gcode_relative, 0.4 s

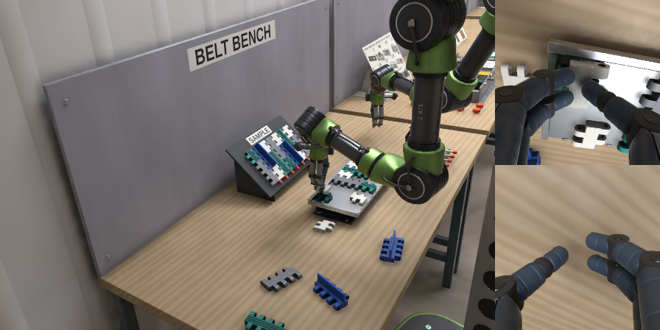R 626 -426 891, 0 -1 -100, -76 65 0, 16, tips 0 -17 145, 12 16 146, -12 16 146. L 418 174 929, -1 1 -100, 32 -95 -1, 6, tips 0 12 146, 12 -11 147, -12 -10 147. Base. Camera -418 1143 1641, 70 -56 -45, -66 -75 -8

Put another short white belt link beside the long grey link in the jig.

T1 G91 G1 X0.0 Y-0.3 Z-0.2
T2 G91 G1 X9.1 Y-51.2 Z-4.5 A-0.2 B-0.4 C-3.1 S0.0
